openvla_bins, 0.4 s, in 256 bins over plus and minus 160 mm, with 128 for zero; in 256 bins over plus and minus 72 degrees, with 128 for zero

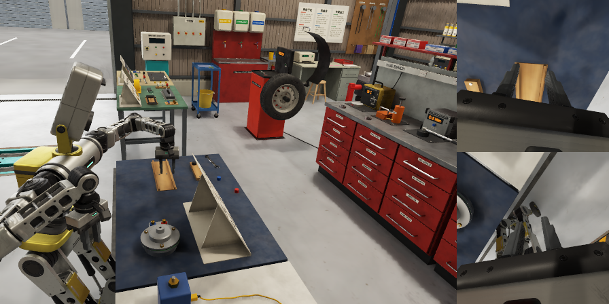R -399 264 950, -6 91 41, -39 36 -85, 29. L -297 92 1586, -6 91 41, -99 0 -16, 45. Base. Camera 886, 6 -91 -41

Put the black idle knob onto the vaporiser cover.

128 128 128 128 128 128 68 138 107 185 128 115 122 105 128 128 128
